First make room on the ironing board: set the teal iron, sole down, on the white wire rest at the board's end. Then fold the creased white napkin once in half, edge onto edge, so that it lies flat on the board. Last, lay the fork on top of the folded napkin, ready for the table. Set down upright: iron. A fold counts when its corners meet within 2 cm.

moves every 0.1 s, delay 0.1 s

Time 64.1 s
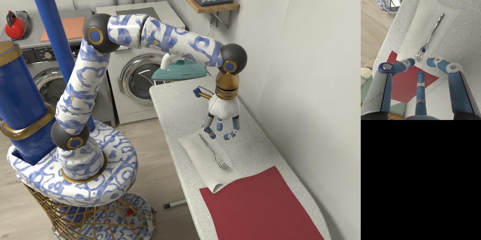C543 R533639383500600500591500542030t500477647i520511646m481511646e453569400

done
